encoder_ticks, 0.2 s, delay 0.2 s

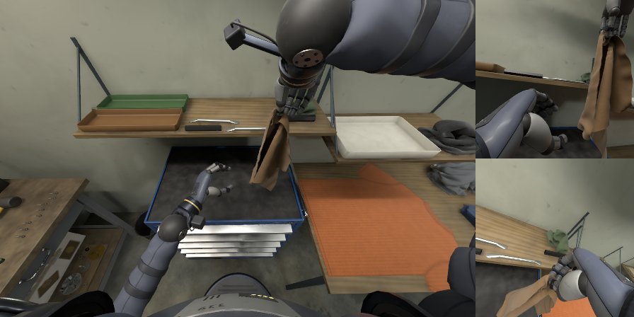R joints 119 33 -87 119 78 -106 107, 474 -105 1429, 11 2 -99, 90 -42 10, 0, tips 16 45 122, 21 58 125, 4 54 124, -13 52 121, -27 54 109. L joints -16 15 -21 129 16 -19 37, 441 33 1190, 49 -75 -44, -80 -18 -58, 47, tips 15 -16 124, 21 -78 125, 4 -77 125, -12 -78 121, -28 -80 109. Torso joints 939. Base. Head 0 49. Camera 129 0 1648, 66 0 -75, 0 -100 0
3399,2420,1059,3400,2940,847,3261,0,16,45,122,21,58,125,4,54,124,-13,52,121,-27,54,109,1866,2224,1810,3519,2227,1835,2465,47,15,-16,124,21,-78,125,4,-77,125,-12,-78,121,-28,-80,109,939,0,0,2048,2049,2601

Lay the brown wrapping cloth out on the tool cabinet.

3474,2374,959,3333,3033,853,3345,0,17,57,116,20,49,121,5,50,122,-13,52,121,-27,54,109,1807,2128,1823,3507,2199,1868,2474,48,15,-16,124,21,-78,125,4,-78,125,-12,-78,121,-27,-81,109,939,0,0,2048,2049,2601
